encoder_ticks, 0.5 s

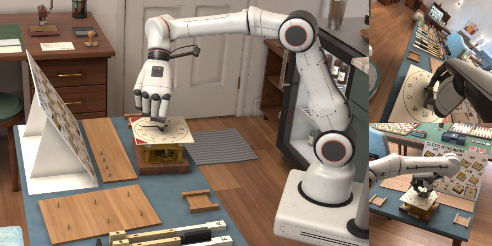R joints 0 20 84 4 108 -145, 568 134 116, -2 5 -100, -26 96 6, 0, tips 25 51 153, 27 80 155, 9 64 89, -14 61 79, -31 59 72. Torso joints 345. Base. Camera 70 1614 913, 25 -86 -45, -95 -31 7
2052,2279,3005,2095,3272,397,0,25,51,153,27,80,155,9,64,89,-14,61,79,-31,59,72,345,0,0,2048

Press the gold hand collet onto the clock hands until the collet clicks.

2051,2279,3003,2092,3276,398,0,26,54,153,27,76,155,9,64,89,-15,62,79,-31,59,72,345,0,0,2048
